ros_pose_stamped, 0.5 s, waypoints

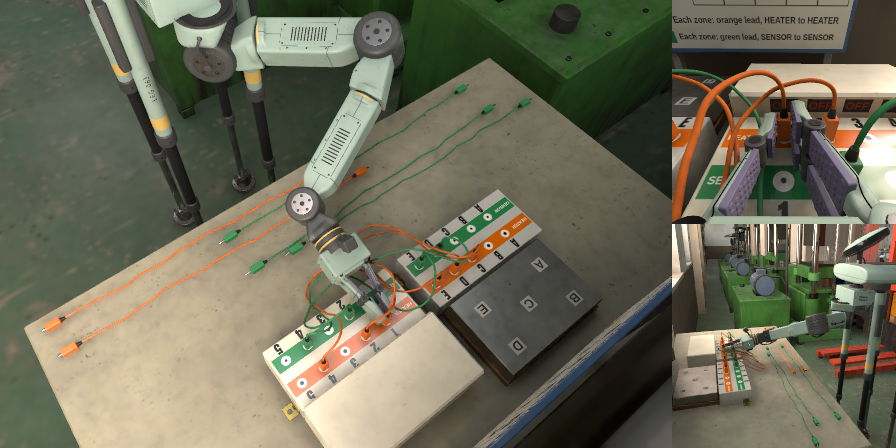R 874 -47 87, 98 0 -21, 0 -100 0, 13. Base. Camera 1114 -344 1009, -41 32 -86, 60 80 1
pose: {position: {x: 0.8739, y: -0.0469, z: 0.0869}, orientation: {x: -0.778, y: -0.001, z: -0.628, w: 0.001}}
gripper: {position: 0.0131}
base: {forward: 0.0000, left: 0.0000, turn_left: 0.000}

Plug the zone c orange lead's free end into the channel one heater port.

pose: {position: {x: 0.8724, y: -0.0462, z: 0.0908}, orientation: {x: -0.778, y: -0.001, z: -0.628, w: 0.000}}
gripper: {position: 0.0002}
